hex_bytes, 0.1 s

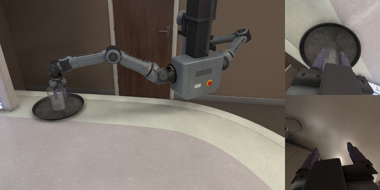R 599 890 2093, 0 100 0, 90 0 43, 94. L -548 760 1392, -2 100 3, -81 0 -59, 47. Base. Camera 1809, -1 48 88, 100 2 0

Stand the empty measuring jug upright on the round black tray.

8008008008008008000008027FF761800800800317800800800
